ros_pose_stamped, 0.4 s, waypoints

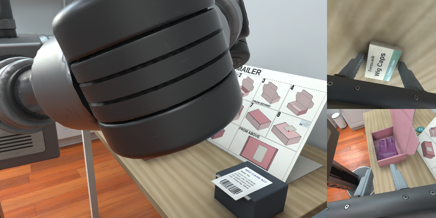R 407 -246 252, 0 79 -62, 100 0 0, 40. L 651 364 17, -6 10 -99, -87 -50 0, 80. Base. Camera 112 -765 425, 42 84 -34, 89 -45 0
right_pose: {position: {x: 0.4066, y: -0.2456, z: 0.2523}, orientation: {x: -0.635, y: -0.636, z: -0.311, w: 0.309}}
right_gripper: {position: 0.0397}
left_pose: {position: {x: 0.6508, y: 0.3636, z: 0.0174}, orientation: {x: -0.863, y: 0.501, z: 0.053, w: 0.030}}
left_gripper: {position: 0.0797}
base: {forward: 0.0000, left: 0.0000, turn_left: 0.000}

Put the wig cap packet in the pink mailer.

right_pose: {position: {x: 0.4067, y: -0.2457, z: 0.2521}, orientation: {x: -0.635, y: -0.636, z: -0.311, w: 0.309}}
left_pose: {position: {x: 0.6506, y: 0.3643, z: 0.0170}, orientation: {x: -0.863, y: 0.501, z: 0.054, w: 0.029}}
left_gripper: {position: 0.0717}
base: {forward: 0.0001, left: 0.0000, turn_left: 0.001}
